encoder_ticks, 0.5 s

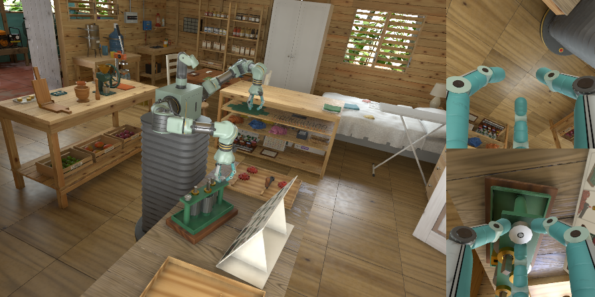R joints 113 59 -112 88 -112 105 -149, 510 -415 184, 1 0 -100, 79 -61 1, 30, tips 0 -23 147, 21 12 147, -19 11 147. L joints 137 51 -114 110 -97 115 -98, 409 276 329, 0 0 -100, -39 -92 0, 46, tips 0 31 146, 27 -15 147, -27 -15 147. Torso joints 425. Base. Camera 930 -1540 910, -32 84 -43, 91 40 10
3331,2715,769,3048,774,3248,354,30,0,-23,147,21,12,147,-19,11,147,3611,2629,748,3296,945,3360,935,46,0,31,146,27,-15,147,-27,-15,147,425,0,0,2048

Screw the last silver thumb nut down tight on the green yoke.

3333,2714,766,3046,777,3249,316,8,0,-6,140,2,1,139,0,0,138,3611,2630,748,3296,945,3360,935,46,0,31,146,27,-16,146,-27,-15,147,425,0,0,2048
